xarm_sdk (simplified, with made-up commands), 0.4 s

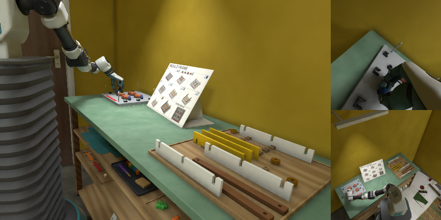R 613 -384 824, 0 0 -100, 46 -89 0, 10, tips 15 34 124, 24 60 125, 6 58 125, -10 43 56, -22 42 51. Base. Camera -940 -525 1126, 95 -13 -27, -12 -99 5
arm.set_servo_cartesian([613.4, -383.8, 824.4, 180.0, 0.1, 27.1])
arm.set_gripper_position(88)
arm.move_thumb(14.7, 33.8, 123.9)
arm.move_index(24.1, 59.7, 125.1)
arm.move_middle(5.6, 57.7, 125.4)
arm.move_ring(-10.2, 42.9, 56.1)
arm.move_little(-21.9, 41.8, 50.7)
base.move(0.0, 0.0, 0.0)

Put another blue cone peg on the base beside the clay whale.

arm.set_servo_cartesian([613.5, -383.5, 824.3, 180.1, 0.0, 27.2])
arm.set_gripper_position(218)
arm.move_thumb(14.7, 27.8, 123.9)
arm.move_index(23.9, 66.5, 125.0)
arm.move_middle(6.6, 67.1, 125.3)
arm.move_ring(-10.2, 40.9, 60.1)
arm.move_little(-21.0, 39.5, 55.9)
base.move(-0.1, 0.1, 0.0)
